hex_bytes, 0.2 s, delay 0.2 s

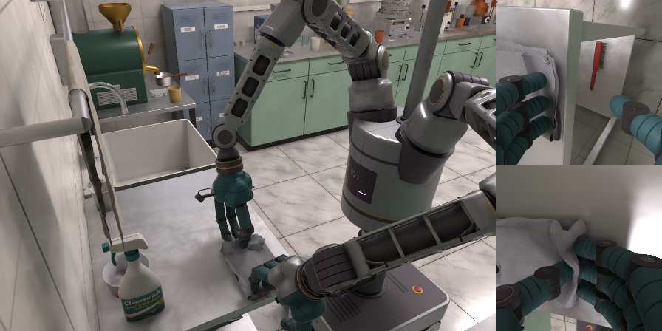R -30 805 871, 12 96 -25, -41 28 87, 2, tips 0 -23 230, 37 4 232, 0 7 233, -37 7 233. L 76 838 649, -26 86 44, 44 51 -74, 90, tips 0 60 232, 37 -58 234, 0 -58 235, -37 -58 234. Camera 1695, 0 52 86, 100 0 0

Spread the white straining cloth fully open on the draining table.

7F581C7EB800800800C4E80080E7FC8008608048008967FC800868803800800800800800800932800800800800800800800800800800800800
